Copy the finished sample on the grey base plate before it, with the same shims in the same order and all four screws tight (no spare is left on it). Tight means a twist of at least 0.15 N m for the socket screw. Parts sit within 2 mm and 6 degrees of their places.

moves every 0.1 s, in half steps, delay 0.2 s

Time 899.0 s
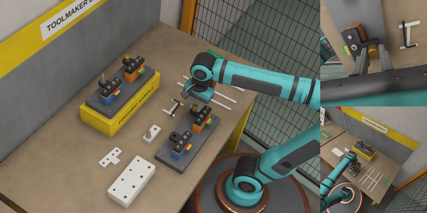C549 R552800502500600501417500556023

R502504499
R501504497
R501502497
hold
hold
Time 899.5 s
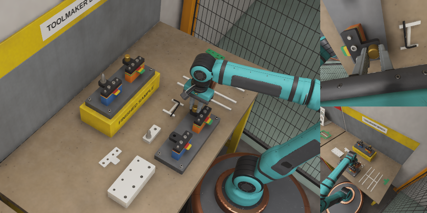C549 R552801502500600501417500556023

R501502497
R502506499
hold
R502508499
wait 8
R502500499
hold
hold
hold
R502498499
hold
hold
hold
R502498499500500500514
R502498499500500500510
hold
hold
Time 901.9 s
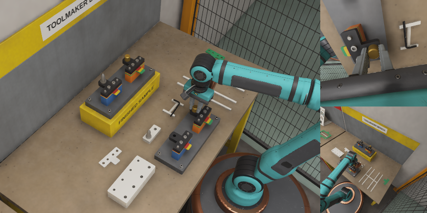C549 R552801502500600501417500556031

hold
R500500500
R500498500
R500492500
R500482500
R502470499
R502468499
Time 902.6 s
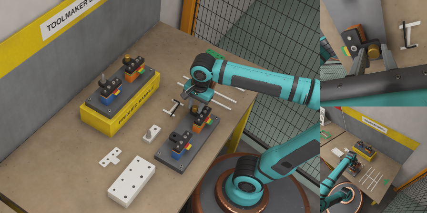C549 R552800502500600501417500556033

R504478499
hold
hold
hold
R499488498
R497478495
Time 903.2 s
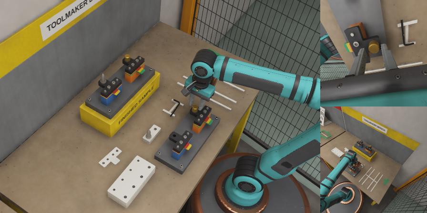C549 R552796502500600501417500556033

R478476486
R456486477
R428494468
R412502462
R405504455
